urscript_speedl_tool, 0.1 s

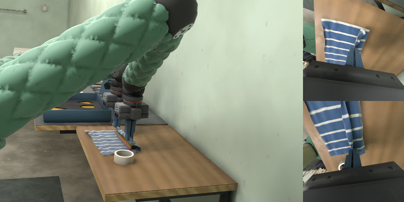R -34 423 1145, 0 100 0, 89 0 46, 2. L -92 424 1276, 0 100 0, 91 0 41, 2. Camera 476, 3 24 97, 99 -11 0

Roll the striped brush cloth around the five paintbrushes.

speedl(in_tool([-0.001, -0.013, 0.024, 0.00, 0.00, 0.00]), a=5) # right
rq_move(245) # right
speedl(in_tool([0.003, -0.007, 0.018, 0.00, 0.00, 0.00]), a=5) # left
rq_move(244) # left
